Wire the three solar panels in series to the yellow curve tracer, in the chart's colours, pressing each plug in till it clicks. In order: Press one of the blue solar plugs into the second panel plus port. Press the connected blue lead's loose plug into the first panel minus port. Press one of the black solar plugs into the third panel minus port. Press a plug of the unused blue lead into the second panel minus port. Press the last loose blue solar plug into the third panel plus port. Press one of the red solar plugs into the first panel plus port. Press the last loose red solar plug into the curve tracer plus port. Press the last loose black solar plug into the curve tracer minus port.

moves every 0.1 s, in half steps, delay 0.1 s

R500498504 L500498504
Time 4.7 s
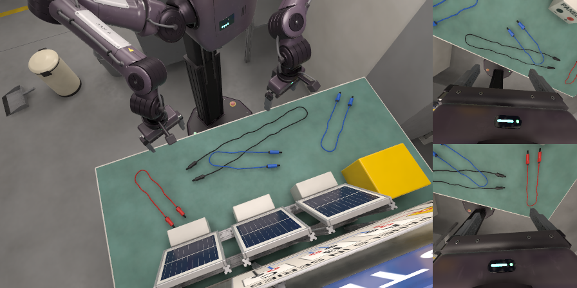C567 R449689333500600500425500434110e398598385 L543689369499600500425499434110e565591440

hold
R503502501499500498500
R505508497500500493500
R507516493501498490500e486528485 L499500503
R512524490501498487500e482540479
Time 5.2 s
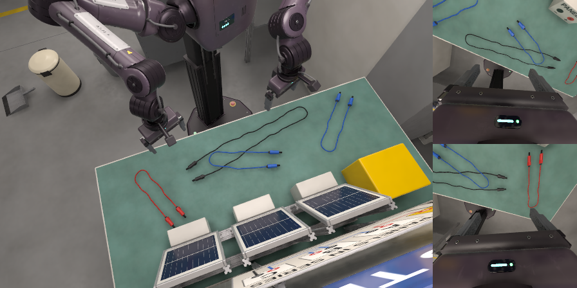C567 R450690332503600500425503434110e397599385 L544689369499600500425500434110e565591440

R517530486501496483500e480546477
R523536483500494481500e478554474
R532544484501494480500e481564467
R542552485500492478500e485574462
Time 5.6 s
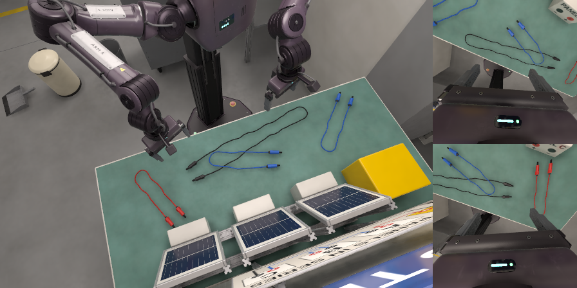C567 R455698328516599502428513431110e392609381 L543689369500600500425500434110e565591440

R550558485500490478500e490580459
R561564487500488478500e501582454
R573568491499484479500e511586450
R583570497498482482500e522586445
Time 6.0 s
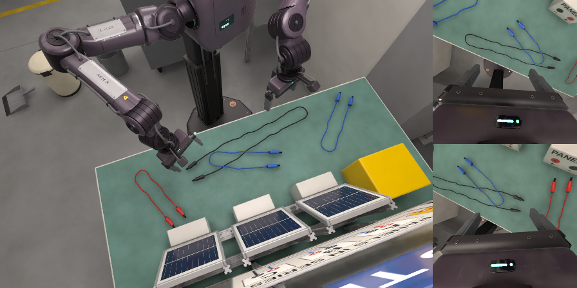C567 R467712324532595506438526426110e390626372 L543689369500600500425500434110e565591440

R591570501498480485500e533584441
R598568509496476486500e544580443
R603562512494472487500e554572444
R605560519493472493500e565564446
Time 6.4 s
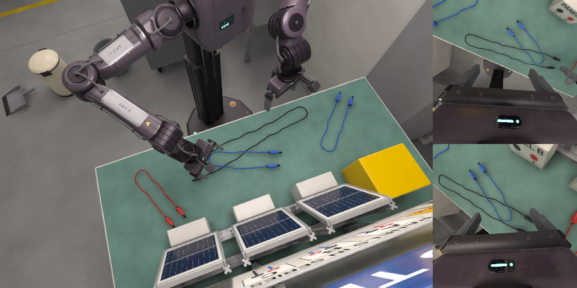C567 R488728324542590511455531416110e397644360 L544689369500600500425500434110e565591440

R606552520488470496500e574552448
R601548524486468497500e579540452
R592540524486470500500e577524458
R585534522482470502500e582518462
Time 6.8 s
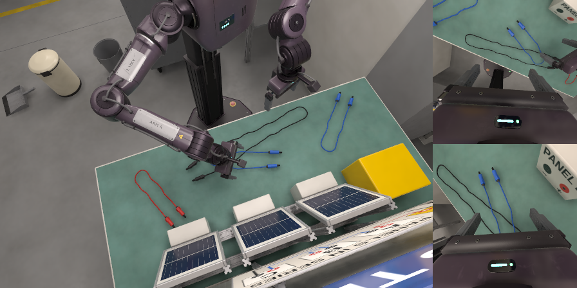C567 R511740329542590514478525406110e413656349 L544689369500600500425500434110e565591440

R575528516481472503500e578514469
R566522515481474503500e574504474
R555516512482476502500e567498479
R546512509483478504500e557498485
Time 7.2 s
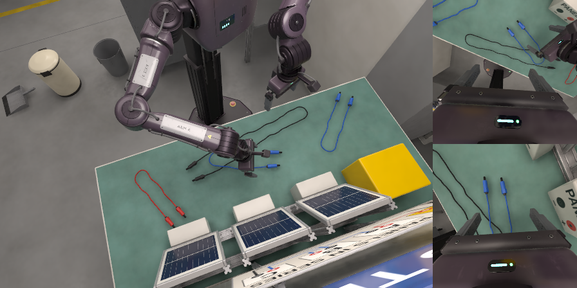C567 R527746332537592509498511401110e430658342 L544689369500600500425500434110e565591440

R536508508486482504500e550498489
R528504506488488503500e538496492
R518502503491492501500e527496494
R508502502496494500500
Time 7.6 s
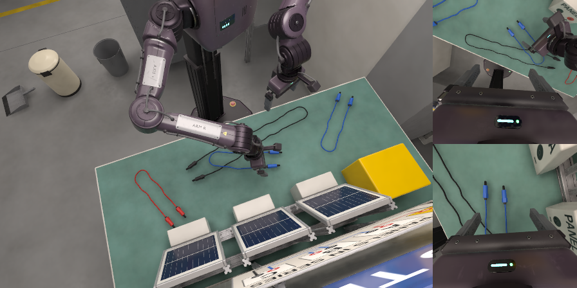C567 R535748333534594504511501401110e440657339 L544689369499600500425500434110e565591440

R504498502
hold
hold
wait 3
R499496506
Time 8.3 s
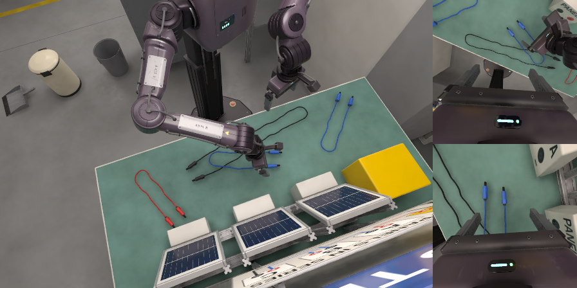C567 R535748333534594504512500401110e442657339 L543689369500600500425500434110e564591440

hold
R500498504
hold
hold
R505510504500500500460
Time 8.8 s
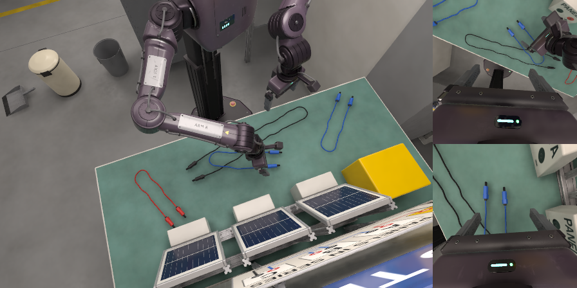C567 R535748333534594504512500401110e442657339 L543689369499600500425500434110e564591440

R509524504500502500460
R512530504500502500460
R512528504
R510530505
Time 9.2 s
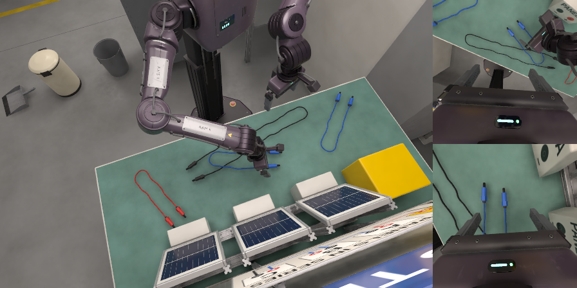C567 R537754333534594504512500401106e444659339 L544689369500600500425500434110e564591440

R515536505498502501460
R520550506498502501460
R526560507499502498466
R519552504
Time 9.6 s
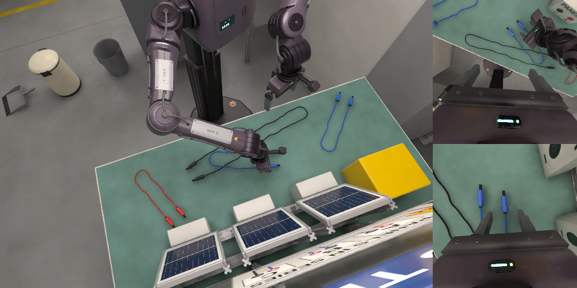C567 R541762334534594503511500401056e450664340 L543689369500600500425500434110e564591440

R514534503500502500500
R508518502
R503510505e515502502
hold
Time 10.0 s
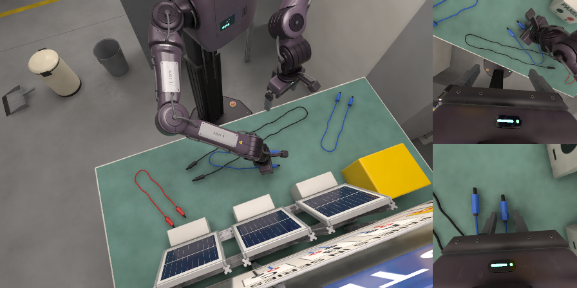C567 R544771334534594503509500400036e455669342 L544689369499600500425500434110e564591440

hold
R499498503
R499498503498500501464
hold
hold
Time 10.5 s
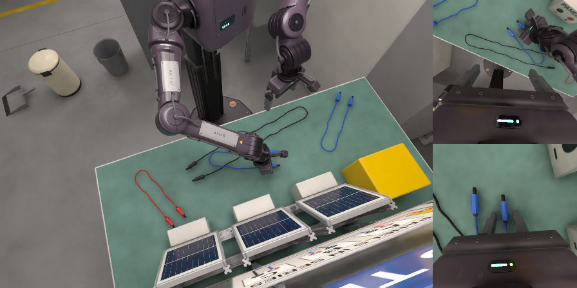C567 R544771334534594503509500400036e456668342 L543689369500600500425500434110e564591440

hold
hold
hold
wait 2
R497476499499504498500
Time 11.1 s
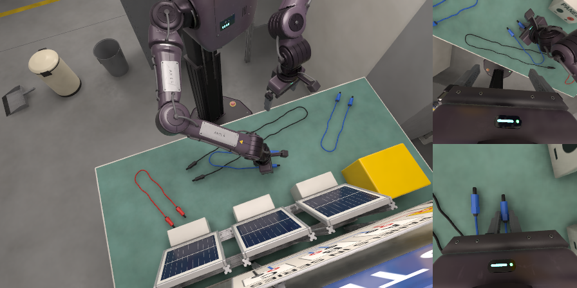C567 R544771334534594503509499400018e456668342 L543689369500600500425500434110e564591440

R490452495499512498500
R473440484500528500500
R459442476502542499500
R453458471502550499500
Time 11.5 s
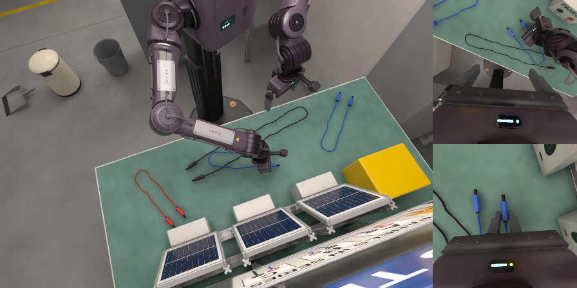C567 R541763332534594499498499400018e450665341 L544689369499600500425500434110e564591440

R452478469500554500500
R452492469500554500500e469494503
R452498469500554500500
R452500469500554500500
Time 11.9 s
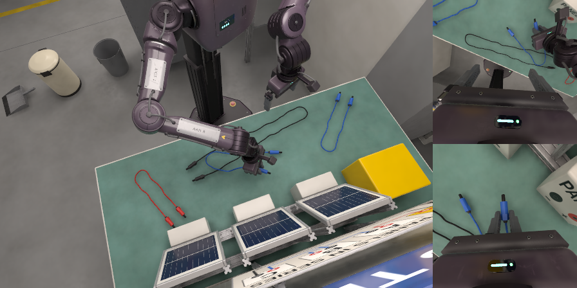C567 R531757325532594486459500409018e439663341 L543689369500600500425500434110e564591440

R447504470499554498500
R445506466497554499500
R444508465498554501500
R444508457500554500500
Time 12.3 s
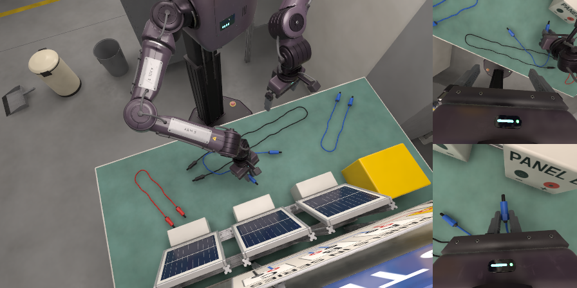C567 R519758317524593473425500433018e433663343 L544689369499600500425500434110e565591440

R444510450500550500500e496500500
R459508450497534499500e502498499
R475508457498516501500
R488504477500506500500
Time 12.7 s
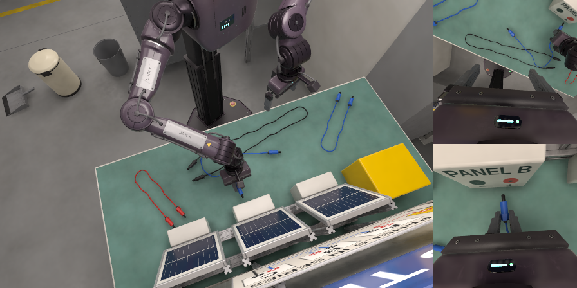C567 R508761305513593466407500463018e431664343 L543689369500600500425500434110e565591440

R498498494
hold
hold
R500498504
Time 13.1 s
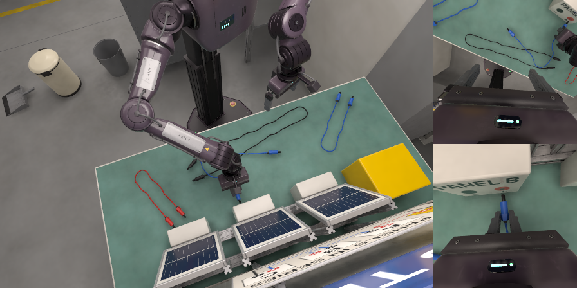C567 R506762302512593466406500466018e431664343 L543689369499600500425500434110e565591440

hold
hold
R502498499
R502496496501500502500
R504494495
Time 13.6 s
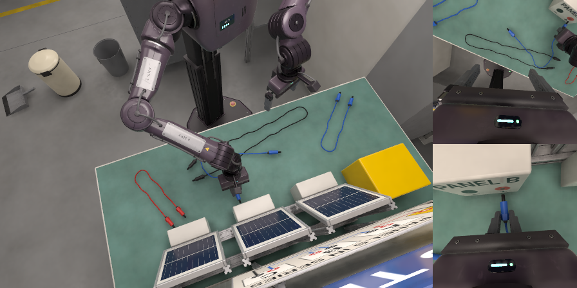C567 R506762302513593466406500466018e431664343 L543689369500600500425500434110e565591440

R504496495
R503498493
R502498492
R504496491
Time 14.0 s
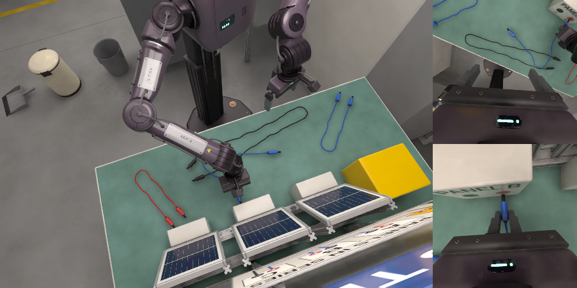C567 R507761300512594467406500466018e433664343 L544689369499600500425500434110e565591440

R505496492
R505498492500500500500
R505498490
R506498487
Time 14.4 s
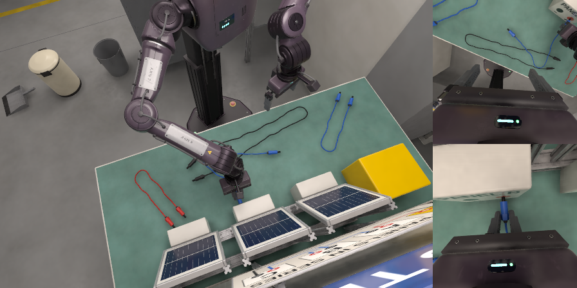C567 R507761298512594467406500466018e434664342 L543689369500600500425500434110e565591440

R507498488
R506498487
R508498483
R509498480
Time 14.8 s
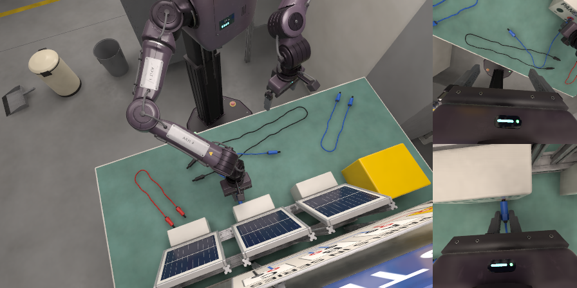C567 R508761297511594468406499466018e436665342 L543689370500600500425500434110e564591440

R509498480
R509498477
R500500500500500500500
R501498502496502498500
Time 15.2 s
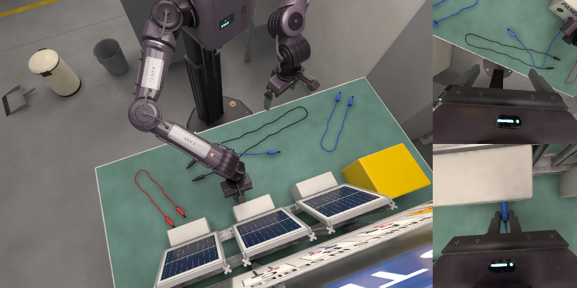C567 R508761296511595469406499465018e437665342 L543689370500600500425500434110e564591440

R503500501
hold
R502498499
hold
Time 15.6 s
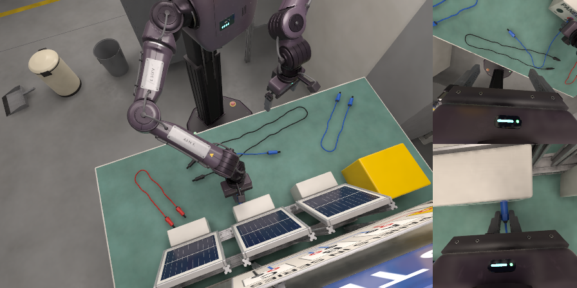C567 R508761296511594468406499466018e436665342 L543689369499600500425500434110e565591440

R501498502500500500500
hold
hold
hold
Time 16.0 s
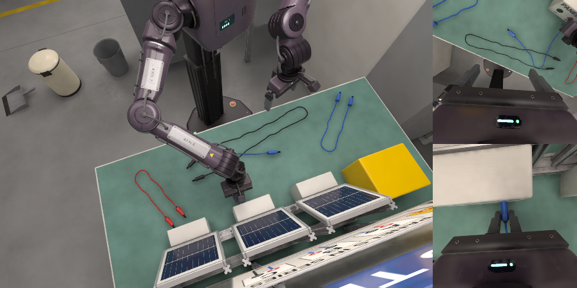C567 R508761296511594468406499466018e436665342 L544689369499600500425500434110e565591440

hold
R499498503
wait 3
R499498503500500500518
R501498502497500499500
R502498499
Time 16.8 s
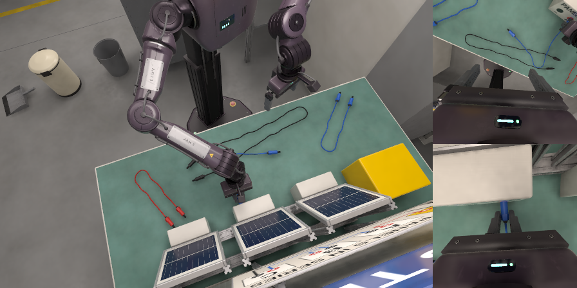C567 R508761296511594468406500466018e436665342 L543689369499600500425500434110e565591440

hold
hold
R500496504
hold
hold
